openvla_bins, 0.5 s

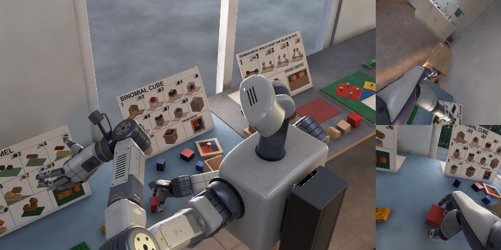R -121 299 1924, -35 77 54, -20 -62 76, 46, tips 15 5 125, 15 88 125, 6 43 75, -10 40 66, -21 39 60. L -339 87 1264, -77 -9 63, 44 -79 43, 96, tips 15 12 123, 21 -106 124, 4 -106 125, -13 -107 122, -28 -104 102. Base. Camera 2225, 1 -78 -63

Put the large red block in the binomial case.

128 129 129 128 128 128 106 128 130 128 128 122 129 128 128 128 128 128 128 128 128 128 128 128 128 128 128 128 255 128 128 128 128 128 128 128 128 128 128 128 128 128 128 128 128 128 128
